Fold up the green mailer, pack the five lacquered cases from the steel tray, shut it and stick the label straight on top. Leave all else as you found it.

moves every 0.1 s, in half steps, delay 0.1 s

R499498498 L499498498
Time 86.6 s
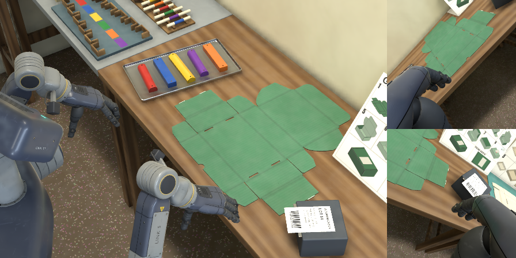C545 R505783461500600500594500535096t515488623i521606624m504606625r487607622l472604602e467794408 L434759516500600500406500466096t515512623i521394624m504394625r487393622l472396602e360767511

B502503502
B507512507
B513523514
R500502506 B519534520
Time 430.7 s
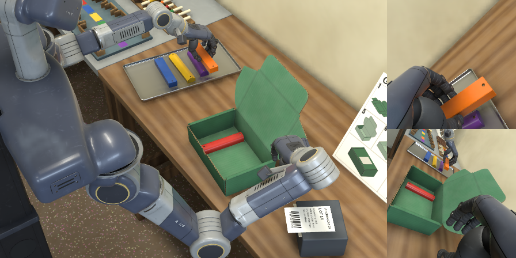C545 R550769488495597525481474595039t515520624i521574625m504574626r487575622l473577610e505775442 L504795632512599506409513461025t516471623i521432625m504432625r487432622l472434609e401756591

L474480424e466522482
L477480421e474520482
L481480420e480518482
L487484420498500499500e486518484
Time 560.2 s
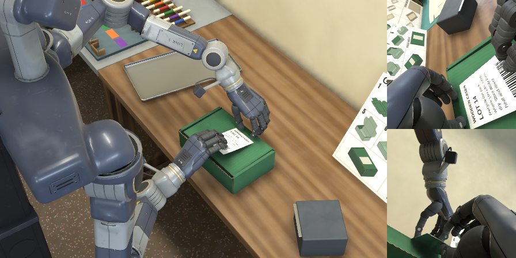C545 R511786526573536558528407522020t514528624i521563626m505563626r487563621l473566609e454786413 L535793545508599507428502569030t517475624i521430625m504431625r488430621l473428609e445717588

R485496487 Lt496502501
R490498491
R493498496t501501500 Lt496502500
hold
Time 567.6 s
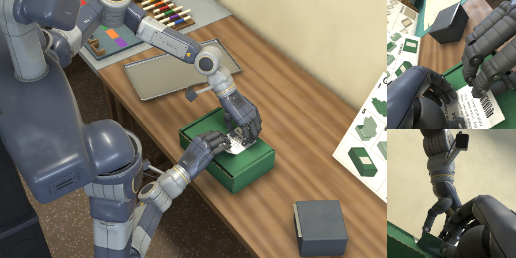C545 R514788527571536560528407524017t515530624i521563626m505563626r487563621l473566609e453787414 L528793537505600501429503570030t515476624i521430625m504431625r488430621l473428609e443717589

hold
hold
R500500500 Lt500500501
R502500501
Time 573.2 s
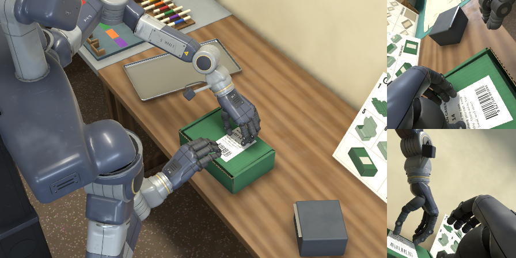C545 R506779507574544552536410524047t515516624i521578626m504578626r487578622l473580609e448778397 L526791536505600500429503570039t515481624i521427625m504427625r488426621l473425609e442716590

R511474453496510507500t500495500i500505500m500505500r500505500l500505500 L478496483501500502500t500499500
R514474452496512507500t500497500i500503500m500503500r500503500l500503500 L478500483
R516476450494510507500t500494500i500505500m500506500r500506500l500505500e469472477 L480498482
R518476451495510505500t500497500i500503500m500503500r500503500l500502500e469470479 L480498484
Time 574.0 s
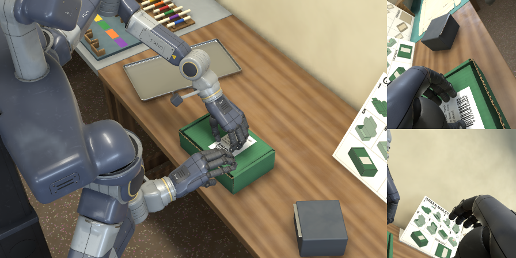C545 R513770487575554538549416524066t515506624i521588626m504588626r487588622l473590609e437765386 L518791530504600501429502570038t515480624i521427625m504427625r488426621l473425609e441709590

R517484469497506503500t500494500i500506500m500506500r500506500l500505498 L488502490
R512488480499506504500 L491502493
R505494489499504502500 L495500496
hold
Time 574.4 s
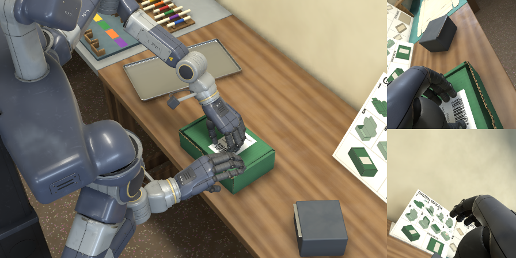C545 R517766480575557533553418522079t515500624i521594626m504594626r487595622l473595607e433761385 L516791528504600501429502570038t515480624i521427625m504427625r488426621l473425609e442707590

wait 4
R496498499
hold
hold
R496500499
hold
hold
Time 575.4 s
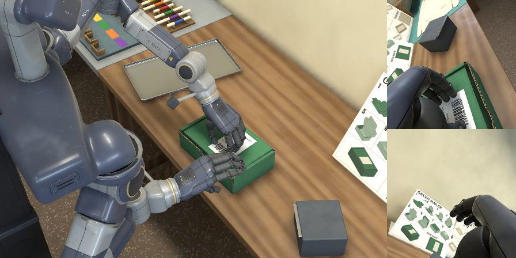C545 R517766480575557532553418523080t515499624i521594626m504595626r487595622l473595607e432761385 L516791528503600501429502570038t515480624i521427625m504427625r488426621l473425609e442707590

L496502499
L496504499
L496508499
L496510499
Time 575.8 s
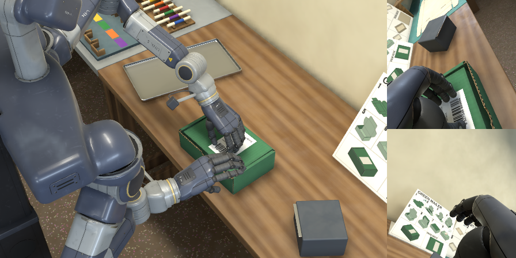C545 R517766480575557532553418523080t515499624i521594626m504595626r487595622l473595607e432761385 L516792528503600501429502570038t515480624i521427625m504427625r488426621l473425609e442707590

L496510499
L496510499
L496508499
L496510499t500499500
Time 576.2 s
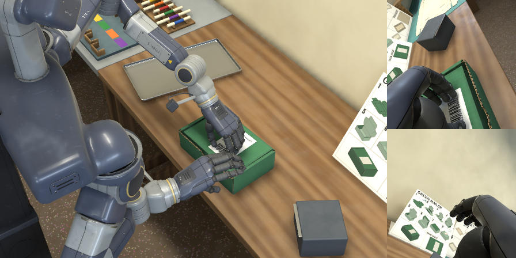C545 R517766480575557532553418523080t515499624i521594626m504595626r487595622l473595607e432761385 L515794527504600501429502570039t515480624i521427625m504427625r488426621l473425609e442708590

hold
hold
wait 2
L499508502
L501508504t501499501
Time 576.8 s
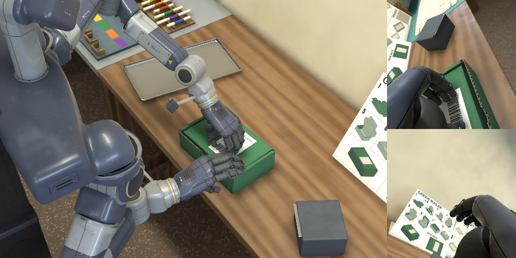C545 R517766480575557532553418523080t515499624i521594626m504595626r487595622l473595607e433761385 L515794527503600501429501570038t514480624i521427625m504427625r488426621l473425609e442708590

L504508507
L506508508
L507510510t498498500
L509510511t496498500
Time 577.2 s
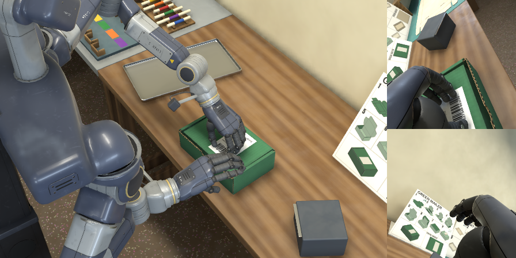C545 R516766480575557532553418523080t515499624i521594626m504595626r487595622l473595607e432761385 L516794528503600501429501570039t519480625i521427625m504427625r488426621l473425609e442709590

L513510514t494498500
L513510512t493498500
Lt492499499
L502510507t491499499
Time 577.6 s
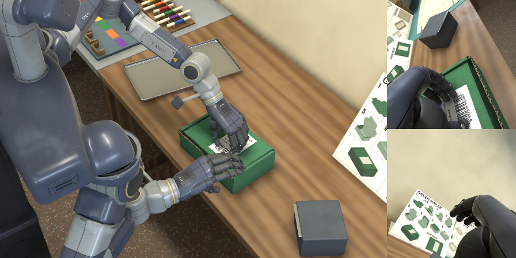C545 R516766480575557532553418523080t515499624i521594626m504595626r487595622l473595607e432761385 L519794530503600501429501570038t519479625i521427625m504427625r488426621l473425609e442711590

Lt491499499
Lt491499500
Lt492500500
L499504502
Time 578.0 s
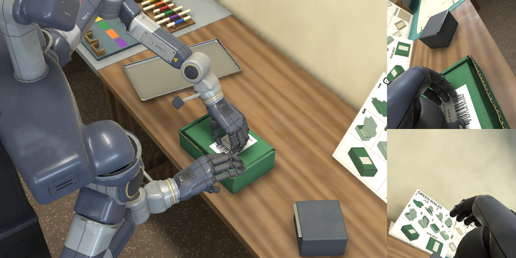C545 R517766480575557532553418523080t515499624i521594626m504595626r487595622l473595607e432761385 L519794530503600501429501570037t516478624i521427625m504427625r488426621l473425609e442711590

L499500502
L499494502t496502500
L499490502t498502500
L501488502t503501500
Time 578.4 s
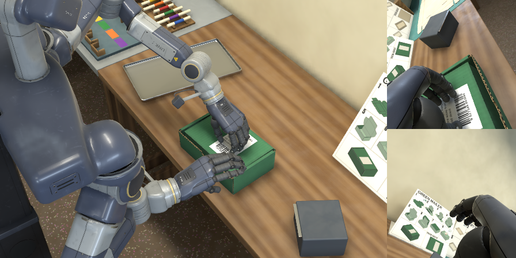C545 R517766480575557532553418523080t515499624i521594626m504595626r487595622l473595607e432761385 L519793531503600501429502570037t509479624i521427625m504427625r488426621l473425609e442711590

L507490506t505501500
L515492513t505500500
L518494516
L518496516
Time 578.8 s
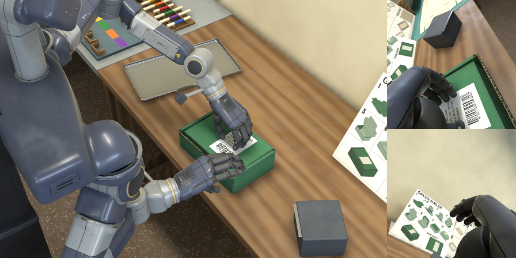C545 R517766480575557532553418523080t515499624i521594626m504595626r487595622l473595607e433761385 L521791533504600501429502570038t514480624i521427625m504427625r488426621l473425609e442711590

L518498518
L518500518
L518500516
L519500514
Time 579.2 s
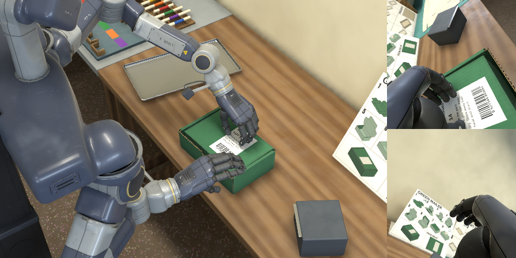C545 R517766480575557532553418523080t515499624i521594626m504595626r487595622l473595607e433761385 L526791536503600501429502570038t514480624i521427625m504427625r488426621l473425609e442714590

L518502516
L515502515
L510504509
L505506504
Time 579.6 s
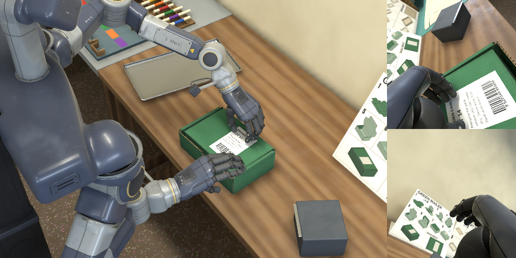C545 R517766480575557532553418523080t515499624i521594626m504595626r487595622l473595607e432761385 L530792540503600501429502570038t514480624i521427625m504427625r488426621l473425609e444717589

L502508501
L499510502
L498510501
hold
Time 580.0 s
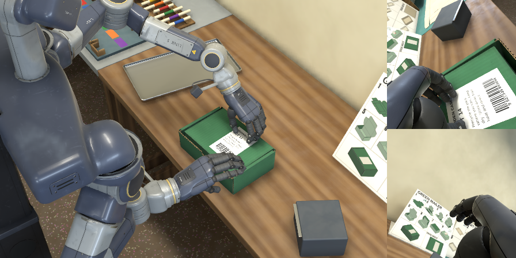C545 R517766480575557532553418523080t515499624i521594626m504595626r487595622l473595607e432761385 L531793540504600501429502570038t515480624i521427625m504427625r488426621l473425609e445718589

L498510499t500500501
hold
hold
L494508498
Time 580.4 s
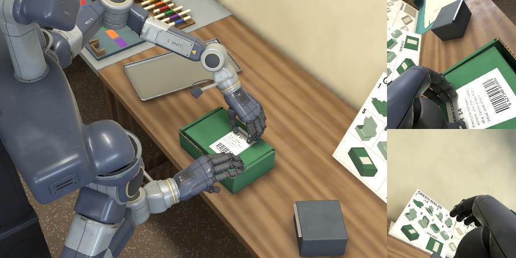C545 R517766480575557532553418523080t515499624i521594626m504595626r487595622l473595607e433761385 L531793540503600501429502570038t515480625i521427625m504427625r488426621l473425609e445718588

L490508497
L487508494t501500500
R498498499 L486508492
L482508489t504501500
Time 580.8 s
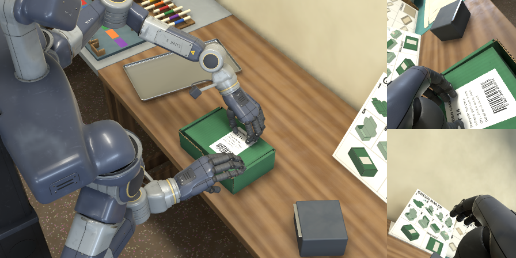C545 R517766480575557532553418523080t515499624i521594626m504595626r487595622l473595607e432761385 L530793539504600501429502570037t512478624i521427625m504427625r488426621l473425609e444717589

L481508486t505502500
L481508486t506502501
L483508487t506502501
L482508489t506502501
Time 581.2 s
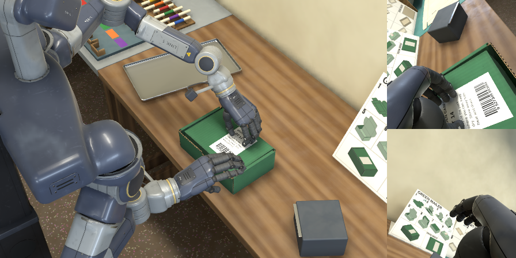C545 R517766480575557532553418523080t515499624i521594626m504595626r487595622l473595607e432761385 L527793537504600501429502570037t513479624i521427625m504427625r488426621l473425609e444716589

L482508489
Lt507502501
hold
hold
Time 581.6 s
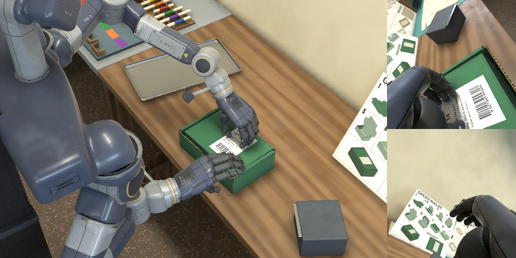C545 R517766480575557532553418523080t515499624i521594626m504595626r487595622l473595607e432761385 L526793536504600501429502570037t515479624i521427625m504427625r488426621l473425609e443715590

L488508492
L482508489t505502500
L481508486t505502500
L481508486
L481508486
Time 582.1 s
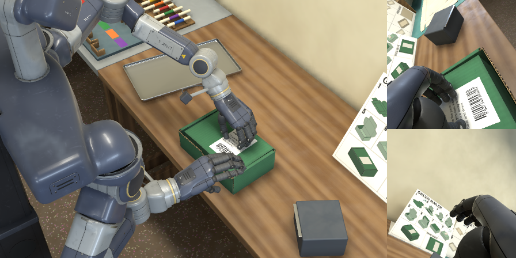C545 R517766480575557532553418523080t515499624i521594626m504595626r487595622l473595607e432761385 L524793534504600501429502570038t516480624i521427625m504427625r488426621l473425609e443713590

L480508488
L482508489
L482508489t503501500e495506503
Re498500501 L481508486
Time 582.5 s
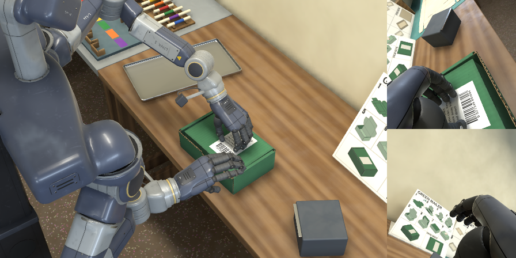C545 R517766480575557532553418523080t515499624i521594626m504595626r487595622l473595607e432761385 L521793532504600501429502570038t517480624i521427625m504427625r488426621l473425609e442712590

L482508489t503501501
L486506490t503501501
L488506492t502501501
L491500495
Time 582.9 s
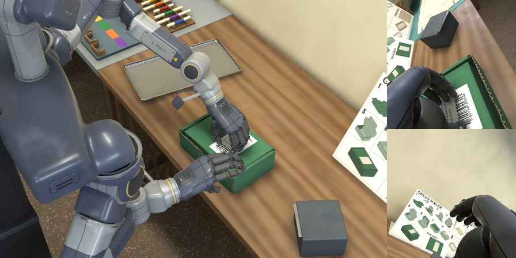C545 R517766480575557532553418523080t515499624i521594626m504595626r487595622l473595607e432761385 L519794530504600501429502570039t516480624i521427625m504427625r488426621l473425609e442710590

L492492498t502501500
L498484501498500499500t501500500
L503478505496500499500t498499500
L509478513494500500500t497499500
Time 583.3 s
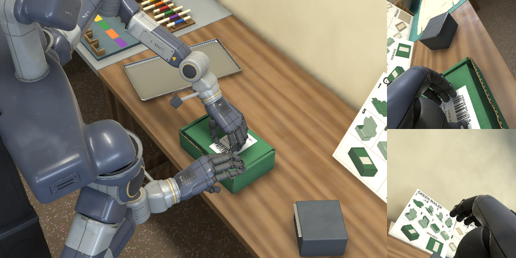C545 R517766480575557532553418523080t515499624i521594626m504595626r487595622l473595607e432761385 L518792530503600501429502571039t518481625i521427625m504427625r488426621l473425609e441709590

L515482519494500500500
L522484525493502502500
L525486528491502502500
L515492519
